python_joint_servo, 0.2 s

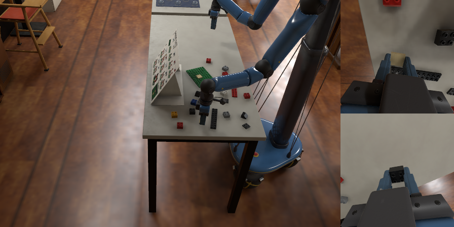R joints 42 12 100 0 -112 -21, 394 -496 131, 0 0 -100, -36 -93 0, 30. L joints 22 24 68 0 -91 -33, 544 401 45, 1 0 -100, -19 -98 0, 31. Torso joints 749. Base. Camera 777 1619 1203, -4 -74 -67, -100 2 4
right.servo_j([0.729, 0.212, 1.753, -0.003, -1.961, -0.366])
right.gripper.move(0.030)
left.servo_j([0.381, 0.413, 1.190, 0.001, -1.596, -0.568])
left.gripper.move(0.031)
torso.move(0.749)
base.move(0.000, 0.000, 0.000)

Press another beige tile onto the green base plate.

right.servo_j([0.729, 0.212, 1.752, -0.003, -1.961, -0.366])
right.gripper.move(0.000)
left.servo_j([0.331, 0.376, 1.327, 0.003, -1.704, -0.431])
left.gripper.move(0.000)
